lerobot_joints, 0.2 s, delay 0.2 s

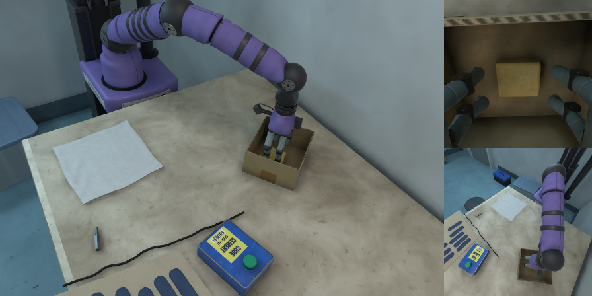R joints -7 54 30 61 -26 68 -86, 659 238 51, 4 2 -100, -51 86 0, 67, tips 18 -42 146, 18 42 146, -18 42 146, -18 -42 147. Torso joints 380. Camera 1158 -376 801, -55 44 -71, 56 83 8
{"j1.pos": -7.4, "j2.pos": 54.2, "j3.pos": 29.9, "j4.pos": 61.1, "j5.pos": -25.8, "j6.pos": 67.8, "j7.pos": -85.7, "grip.pos": 53, "thumb_x.pos": 18.4, "thumb_y.pos": -41.7, "thumb_z.pos": 146.5, "index_x.pos": 18.4, "index_y.pos": 41.6, "index_z.pos": 146.3, "middle_x.pos": -18.4, "middle_y.pos": 41.8, "middle_z.pos": 146.5, "ring_x.pos": -18.4, "ring_y.pos": -41.6, "ring_z.pos": 146.6, "t1.pos": 380.2}

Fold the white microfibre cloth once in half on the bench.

{"j1.pos": -3.5, "j2.pos": 44.2, "j3.pos": 31.9, "j4.pos": 69.6, "j5.pos": -23.4, "j6.pos": 64.7, "j7.pos": -84.4, "grip.pos": 54, "thumb_x.pos": 18.4, "thumb_y.pos": -42.4, "thumb_z.pos": 146.5, "index_x.pos": 18.4, "index_y.pos": 42.7, "index_z.pos": 146.3, "middle_x.pos": -18.4, "middle_y.pos": 42.4, "middle_z.pos": 146.5, "ring_x.pos": -18.4, "ring_y.pos": -42.2, "ring_z.pos": 146.6, "t1.pos": 380.2}
